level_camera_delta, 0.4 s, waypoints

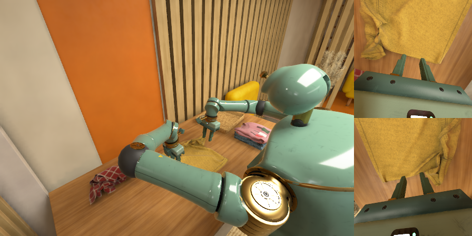R 143 606 799, -13 99 -5, -66 -5 75, 35. L -46 607 624, 6 99 12, 66 5 -75, 36. Base. Camera 1477, -3 50 87, 100 6 0

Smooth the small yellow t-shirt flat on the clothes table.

R566525448499499494498 L544524432494500501497 B500500500
